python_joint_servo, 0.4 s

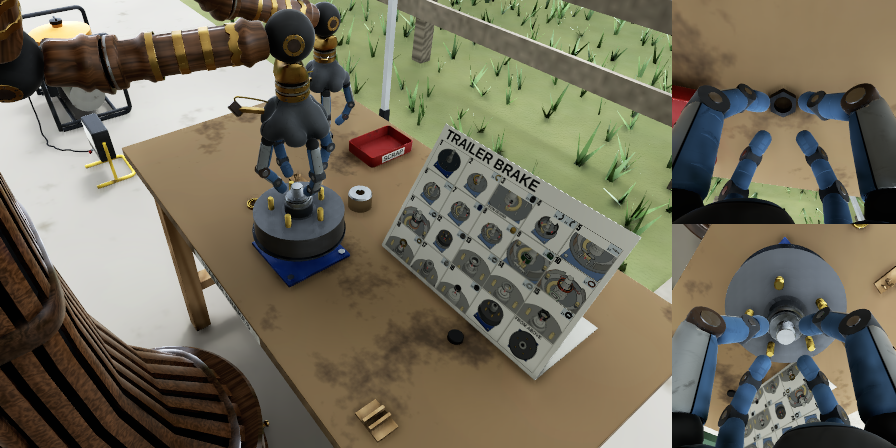R joints 75 -40 -62 115 -34 -93 -21, 442 -101 202, 0 0 -100, 100 -1 0, 53, tips 0 -36 178, 36 0 179, 0 37 178, -37 0 179. L joints 3 38 -5 32 3 -70 -33, 764 257 59, 0 0 -100, -84 54 0, 52, tips 0 36 179, 35 0 179, 0 -36 179, -35 0 179. Torso joints 673. Base. Camera 22 -794 797, 45 60 -66, 81 -59 0
right.servo_j([1.314, -0.694, -1.086, 2.011, -0.600, -1.625, -0.372])
right.gripper.move(0.053)
right.move_thumb(0.000, -0.036, 0.178)
right.move_index(0.036, 0.000, 0.179)
right.move_middle(0.000, 0.037, 0.178)
right.move_ring(-0.037, 0.000, 0.179)
left.servo_j([0.050, 0.665, -0.080, 0.554, 0.055, -1.213, -0.572])
left.gripper.move(0.052)
left.move_thumb(0.000, 0.036, 0.179)
left.move_index(0.035, 0.000, 0.179)
left.move_middle(0.000, -0.036, 0.179)
left.move_ring(-0.035, 0.000, 0.179)
torso.move(0.673)
base.move(0.000, 0.000, 0.000)

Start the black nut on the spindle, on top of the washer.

right.servo_j([1.372, -0.647, -1.093, 2.080, -0.569, -1.717, -0.459])
right.gripper.move(0.054)
right.move_ring(-0.036, 0.000, 0.179)
left.servo_j([0.049, 0.667, -0.080, 0.548, 0.055, -1.209, -0.572])
left.move_thumb(0.000, 0.037, 0.179)
